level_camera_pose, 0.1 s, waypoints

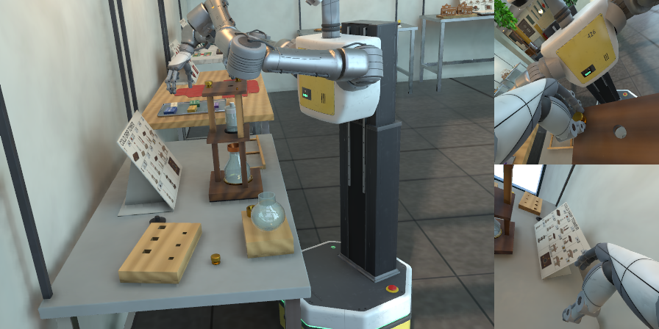R -303 411 2056, 0 100 0, -65 0 -76, 89, tips 10 -1 133, 26 104 135, 7 104 135, -11 44 71. L -60 321 1762, 0 100 0, -91 0 -41, 14, tips 16 -36 133, 27 -66 135, 4 -66 134, -11 -46 60. Base. Camera 727, -3 35 94, 100 7 0
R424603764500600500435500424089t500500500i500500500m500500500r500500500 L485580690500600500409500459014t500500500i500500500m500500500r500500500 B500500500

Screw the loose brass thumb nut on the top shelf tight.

L485581691500600500408500460000t500473489i496517493m502513494 B500499500
